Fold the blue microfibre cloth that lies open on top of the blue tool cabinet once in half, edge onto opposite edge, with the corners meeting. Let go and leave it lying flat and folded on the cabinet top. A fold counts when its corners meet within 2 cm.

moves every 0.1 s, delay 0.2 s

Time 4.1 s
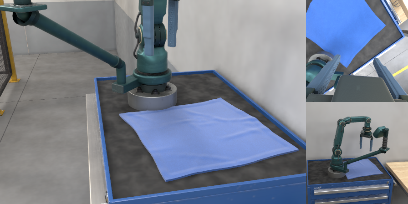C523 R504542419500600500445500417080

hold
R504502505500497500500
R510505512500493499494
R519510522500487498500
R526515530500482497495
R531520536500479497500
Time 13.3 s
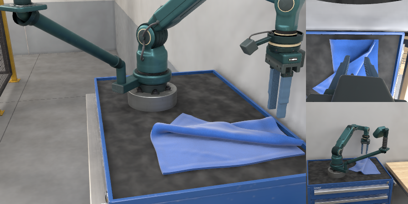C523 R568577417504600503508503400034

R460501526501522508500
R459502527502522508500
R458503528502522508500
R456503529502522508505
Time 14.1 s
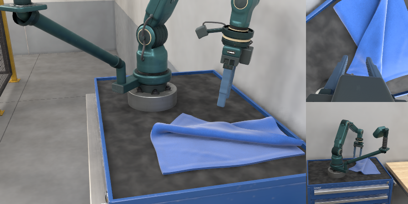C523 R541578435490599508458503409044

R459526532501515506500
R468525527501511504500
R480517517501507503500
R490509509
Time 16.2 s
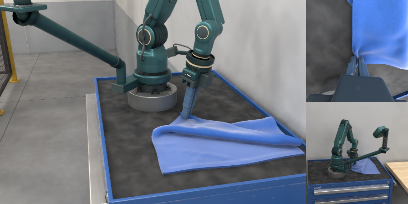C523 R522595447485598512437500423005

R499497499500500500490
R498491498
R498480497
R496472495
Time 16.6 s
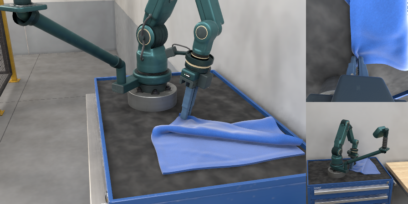C523 R521595446485598512437500422004

R497476496
hold
hold
hold
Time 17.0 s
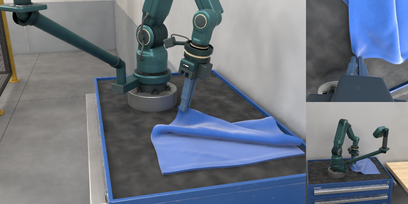C523 R520588445485598512437500422004

hold
R499488493500496500500
R498477484500491500500
R496467472500485499500
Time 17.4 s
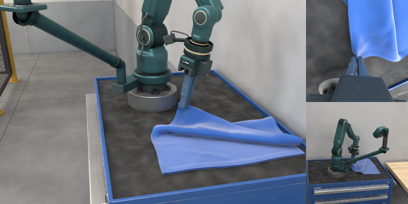C523 R520587445485598512437500422004

R493465462500481499500
R490469455500478499500
R488476451500476499500
R488484450499476499500
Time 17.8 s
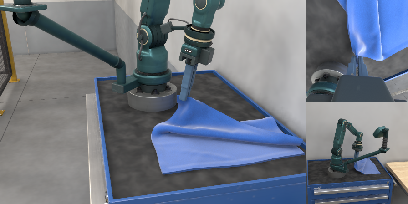C523 R519577436484598510451501413003

R488491449499476499500
R488498449499476499500
R488504449499476499500
R488511449499475499500
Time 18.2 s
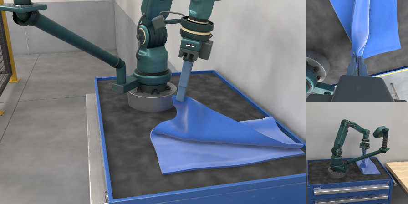C523 R514571417484599505479502402003

R489518449499475499500
R489529450499476499500
R490538453498478499500
R492542462498482499500
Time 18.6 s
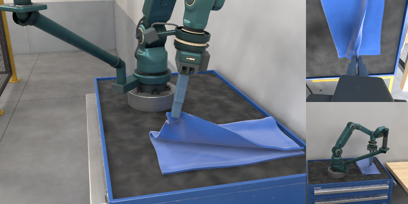C523 R511575403484599501503502400003

R494541474498487499500
R497535485
R499527492499496500516
R500517496
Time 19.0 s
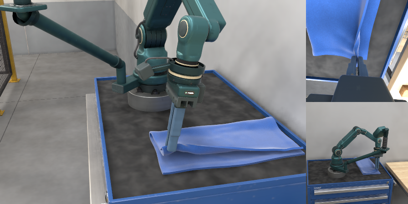C523 R508588391485599497522501402004

hold
hold
R500499500
R502491501
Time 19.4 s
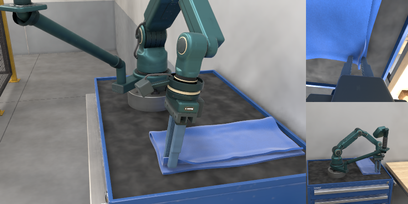C523 R508593389485599496524500403020

R505481501500500500513
R509469503
R511460504500500500522
R512455507
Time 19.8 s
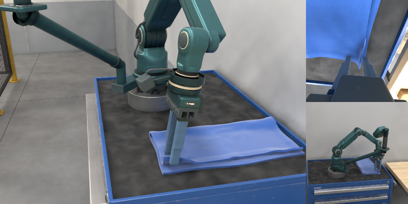C523 R509590390485599496524500403033

R512454508500500500510
R510460509
R509467509
R505480507
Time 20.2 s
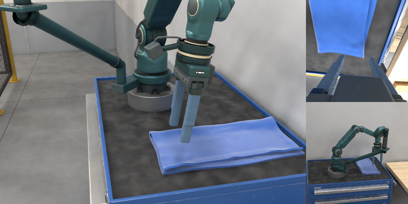C523 R513575392485599496524500403060

R503490503
R501497501
hold
hold
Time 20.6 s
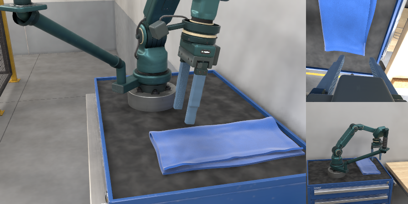C523 R515568394485599496524500403060

hold
hold
hold
hold
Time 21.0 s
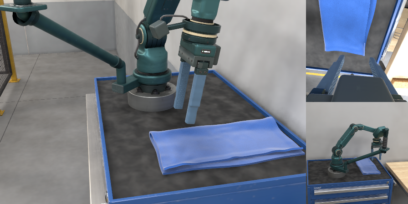C523 R515568394485599496524500403060

hold
hold
hold
hold
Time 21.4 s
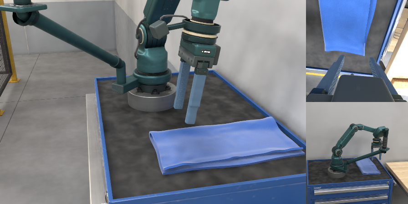C523 R515568394485599496524500403060

done
